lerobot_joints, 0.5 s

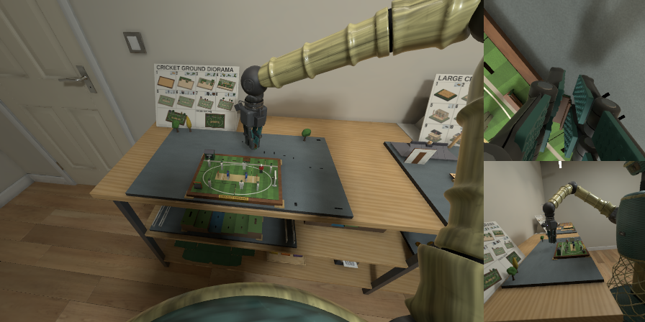R joints 134 29 44 106 -56 -64 30, 712 -124 85, 0 -1 -100, 40 -92 1, 12. Torso joints 507. Base. Head -7 42. Camera 133 -11 513, 74 -9 -67, -12 -99 0
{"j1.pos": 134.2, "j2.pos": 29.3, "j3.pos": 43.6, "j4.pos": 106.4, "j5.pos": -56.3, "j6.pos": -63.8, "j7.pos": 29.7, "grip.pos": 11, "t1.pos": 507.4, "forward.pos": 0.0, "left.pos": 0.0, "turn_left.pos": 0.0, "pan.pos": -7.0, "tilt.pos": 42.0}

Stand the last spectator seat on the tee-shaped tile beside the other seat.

{"j1.pos": 129.7, "j2.pos": 27.7, "j3.pos": 54.1, "j4.pos": 108.6, "j5.pos": -59.6, "j6.pos": -67.5, "j7.pos": -6.2, "grip.pos": 0, "t1.pos": 506.9, "forward.pos": -0.1, "left.pos": 0.0, "turn_left.pos": 0.0, "pan.pos": -6.9, "tilt.pos": 42.0}
